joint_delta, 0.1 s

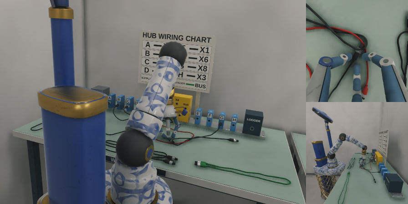R joints -1 37 27 94 -26 67 -112, 492 117 25, -13 -21 -97, -86 51 1, 28, tips 0 -22 147, 19 11 146, -19 11 147. Torso joints 471. Base. Camera -491 -396 545, 81 50 -31, 54 -84 6

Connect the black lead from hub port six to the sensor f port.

R500505497506496489504501i500500501m499501500 B500500500
